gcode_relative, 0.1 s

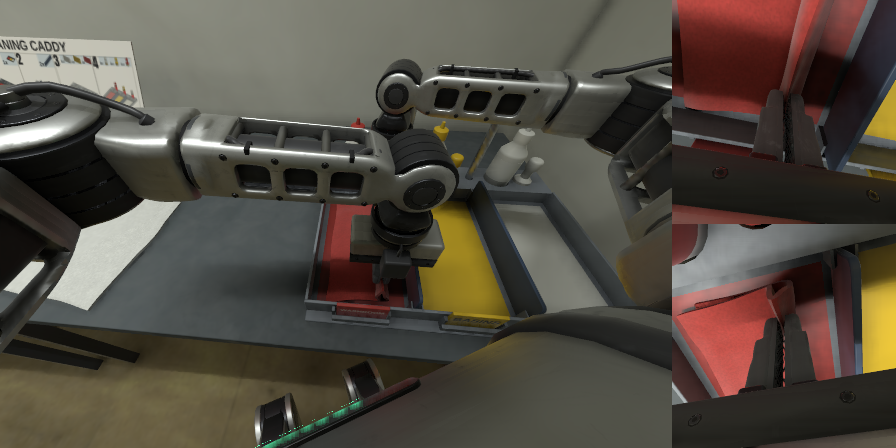R 432 -244 872, 0 0 -100, -42 -91 0, 4. L 252 -157 868, 0 0 -100, -41 -91 0, 4. Base. Head -20 50. Camera 112 -26 1210, 60 -22 -77, -34 -94 0

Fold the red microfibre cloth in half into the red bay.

T1 G91 G1 X-1.4 Y-4.0 Z-5.4 A0.0 B0.0 C0.0 S2.9
T2 G91 G1 X-2.0 Y-4.6 Z-6.0 A0.0 B0.0 C0.0 S2.8
